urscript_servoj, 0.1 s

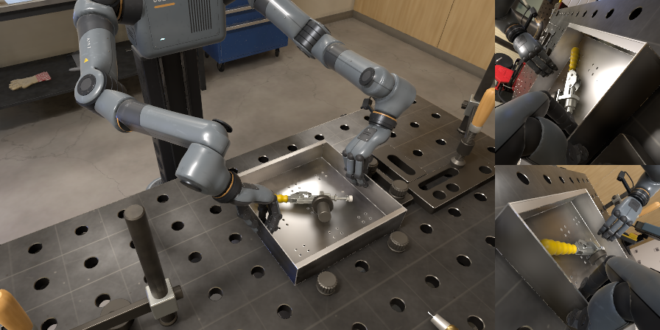R joints 57 30 -38 61 83 -66 -73, 725 -103 41, 31 1 -95, -1 100 1, 0, tips 16 41 123, 24 54 125, 6 54 125, -13 54 122. L joints 51 32 -25 61 78 -74 -81, 722 193 43, 31 0 -95, 0 100 0, 0, tips 16 -41 123, 24 -54 125, 6 -55 125, -13 -55 122. Torso joints 654. Camera 1157 -382 691, -64 37 -67, 50 87 0
servoj([0.9913, 0.5210, -0.6630, 1.0561, 1.4420, -1.1449, -1.2773]) # right
rq_move(255) # right
set_thumb([0.016, 0.041, 0.123]) # right
set_index([0.024, 0.054, 0.125]) # right
set_middle([0.006, 0.054, 0.125]) # right
set_ring([-0.013, 0.054, 0.122]) # right
servoj([0.8917, 0.5655, -0.4302, 1.0574, 1.3614, -1.2914, -1.4081]) # left
rq_move(255) # left
set_thumb([0.016, -0.041, 0.123]) # left
set_index([0.024, -0.054, 0.125]) # left
set_middle([0.006, -0.055, 0.125]) # left
set_ring([-0.013, -0.055, 0.122]) # left
set_torso([0.654])

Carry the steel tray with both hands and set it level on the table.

servoj([0.9684, 0.5685, -0.6503, 1.1416, 1.4308, -1.1598, -1.2294]) # right
set_thumb([0.023, 0.075, 0.104]) # right
set_index([0.022, 0.030, 0.114]) # right
set_middle([0.006, 0.041, 0.119]) # right
set_ring([-0.012, 0.047, 0.119]) # right
servoj([0.8666, 0.5963, -0.4165, 1.1411, 1.3530, -1.3074, -1.3572]) # left
set_thumb([0.022, -0.074, 0.104]) # left
set_index([0.022, -0.031, 0.113]) # left
set_middle([0.006, -0.044, 0.119]) # left
set_ring([-0.012, -0.047, 0.119]) # left
